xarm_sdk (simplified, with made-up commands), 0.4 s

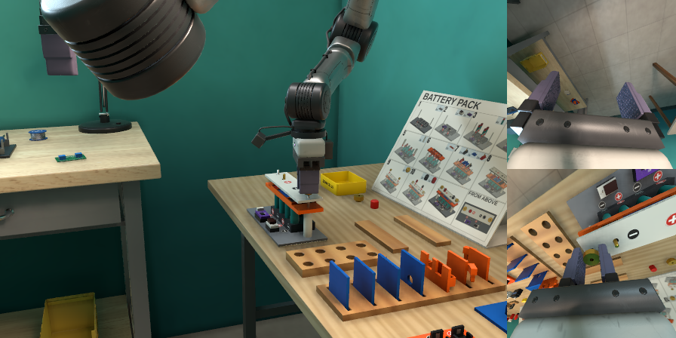R 185 -184 122, 0 0 -100, 26 -96 0, 25. L 442 192 394, 0 0 -100, 0 100 0, 94. Base. Camera 56 836 439, 22 -94 -26, -97 -23 -1
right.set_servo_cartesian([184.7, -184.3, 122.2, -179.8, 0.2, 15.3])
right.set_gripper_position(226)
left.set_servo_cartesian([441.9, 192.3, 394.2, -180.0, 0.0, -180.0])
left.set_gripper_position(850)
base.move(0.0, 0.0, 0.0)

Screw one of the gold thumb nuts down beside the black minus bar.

right.set_servo_cartesian([184.5, -184.6, 117.1, -179.7, 0.1, 15.3])
right.set_gripper_position(131)
left.set_servo_cartesian([441.8, 192.9, 394.2, -180.0, 0.0, -180.0])
